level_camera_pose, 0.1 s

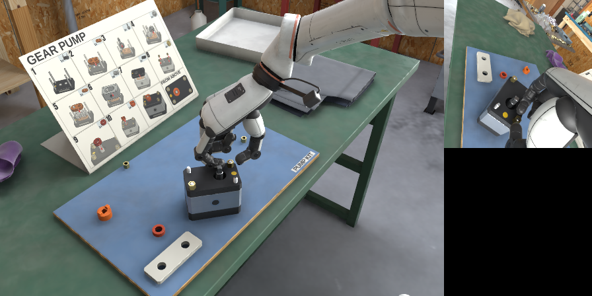R 13 608 669, 0 100 0, -97 0 -25, 9, tips 24 45 154, 25 88 156, 9 62 106, -14 57 94, -30 55 85. Base. Camera 708, 0 64 77, 100 0 0
R503652417500600500403500475009t500500500i500500500m500500500r500500500l500500500 B500500500

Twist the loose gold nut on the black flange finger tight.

R503652417500600500403500475002t500505500i500495500r500500499
